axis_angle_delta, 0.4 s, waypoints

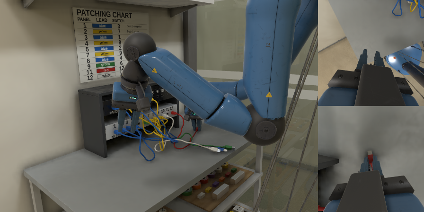R 569 -250 18, 14 -37 -92, -93 -37 0, 14. L 386 342 220, 39 -7 -92, -57 -81 -17, 24. Base. Camera -139 761 437, 67 -70 -24, -73 -69 -4

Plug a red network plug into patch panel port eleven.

right position: -3.2 3.5 10.0; rotation: -0.02 -0.03 1.00 26.2; gripper: 0.0
left position: 0.0 0.0 0.0
base: 0.0 0.0 0.0
